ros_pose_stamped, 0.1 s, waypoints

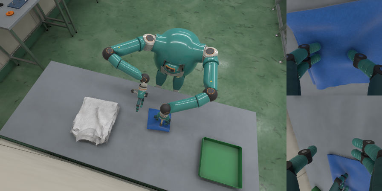R 528 -173 98, 64 0 -77, -77 0 -64, 64, tips 0 -41 145, 12 40 147, -12 40 147. L 553 23 19, 0 1 -100, -7 -100 -1, 50, tips 0 34 145, 12 -33 147, -12 -33 147. Base. Camera 995 -6 1218, -45 -13 -88, -29 96 1
right_pose: {position: {x: 0.5276, y: -0.1729, z: 0.0976}, orientation: {x: -0.665, y: 0.664, z: -0.242, w: 0.242}}
right_gripper: {position: 0.0643}
right_thumb: {thumb_x: 0.0000, thumb_y: -0.0411, thumb_z: 0.1455}
right_index: {index_x: 0.0115, index_y: 0.0403, index_z: 0.1466}
right_middle: {middle_x: -0.0115, middle_y: 0.0403, middle_z: 0.1467}
left_pose: {position: {x: 0.5526, y: 0.0226, z: 0.0193}, orientation: {x: -0.999, y: 0.035, z: 0.000, w: 0.003}}
left_gripper: {position: 0.0500}
left_thumb: {thumb_x: 0.0000, thumb_y: 0.0339, thumb_z: 0.1451}
left_index: {index_x: 0.0115, index_y: -0.0330, index_z: 0.1467}
left_middle: {middle_x: -0.0115, middle_y: -0.0334, middle_z: 0.1466}
base: {forward: 0.0000, left: 0.0000, turn_left: 0.000}

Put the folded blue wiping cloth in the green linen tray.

right_pose: {position: {x: 0.5287, y: -0.1726, z: 0.0973}, orientation: {x: -0.665, y: 0.664, z: -0.242, w: 0.242}}
right_gripper: {position: 0.0635}
right_thumb: {thumb_x: 0.0000, thumb_y: -0.0410, thumb_z: 0.1455}
right_index: {index_x: 0.0115, index_y: 0.0395, index_z: 0.1466}
right_middle: {middle_x: -0.0115, middle_y: 0.0404, middle_z: 0.1470}
left_pose: {position: {x: 0.5523, y: 0.0222, z: 0.0184}, orientation: {x: -1.000, y: 0.031, z: 0.001, w: 0.001}}
left_gripper: {position: 0.0499}
left_thumb: {thumb_x: 0.0000, thumb_y: 0.0345, thumb_z: 0.1453}
left_index: {index_x: 0.0115, index_y: -0.0322, index_z: 0.1463}
left_middle: {middle_x: -0.0115, middle_y: -0.0338, middle_z: 0.1470}
base: {forward: -0.0022, left: 0.0000, turn_left: 0.000}
